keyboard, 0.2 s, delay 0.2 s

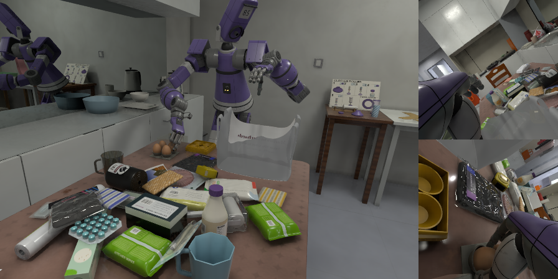R -163 426 1182, -37 91 -16, 40 0 -92, 24, tips 15 20 124, 15 75 126, 6 43 74, -10 40 66. L 204 129 1125, -20 89 -40, 40 45 80, 96, tips 15 26 115, 21 -120 115, 4 -120 116, -13 -121 113. Base. Camera 465, 1 31 95, 100 -4 0

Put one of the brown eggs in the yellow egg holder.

R> x17 thumb 0 3 0 index 1 -3 -1 middle 0 0 -2 ring 0 0 -2
